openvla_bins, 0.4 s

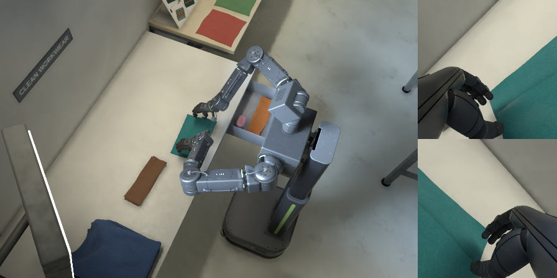R -48 -121 2102, -7 47 88, -95 -30 9, 34, tips 13 16 104, 18 62 105, 4 63 106, -11 63 102, -23 65 92. L -122 49 2004, -7 47 88, 95 31 -9, 34, tips 13 -16 104, 18 -62 106, 3 -63 105, -11 -63 102, -23 -65 92. Base. Camera 2641, 3 -49 -87

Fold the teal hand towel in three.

108 122 130 126 131 123 108 128 128 128 128 128 128 128 128 128 128 128 128 128 128 128 113 126 129 125 131 122 106 128 128 128 128 128 128 128 128 128 128 128 128 128 128 128 128 128 128
